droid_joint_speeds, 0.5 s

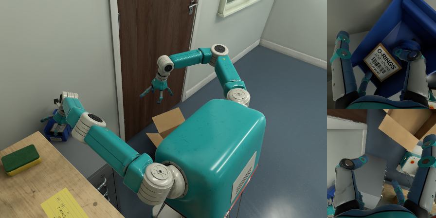R joints 100 68 -78 110 96 -76 -86, 505 -206 745, 14 11 -98, -87 49 -6, 77, tips 0 -45 123, 96 0 108, 0 45 123, -89 0 114. L joints 106 27 -118 34 -72 61 -23, 743 256 665, 33 25 -91, 60 -80 0, 69, tips 0 41 123, 85 0 117, 0 -41 123, -85 0 117. Torso joints 185. Camera -133 567 1545, 45 -60 -66, -76 -65 7

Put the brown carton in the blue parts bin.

[0.00, 0.00, 0.00, 0.00, 0.00, 0.00, 0.00, 0.38, 0.000, 0.000, 0.000, 0.000, 0.000, 0.000, 0.000, 0.000, 0.000, 0.000, 0.000, 0.000, 0.06, 0.04, 0.01, 0.05, 0.00, 0.04, 0.00, 0.44, 0.000, 0.000, 0.000, 0.011, 0.000, -0.007, 0.000, 0.000, 0.000, -0.011, 0.000, -0.009, 0.000]
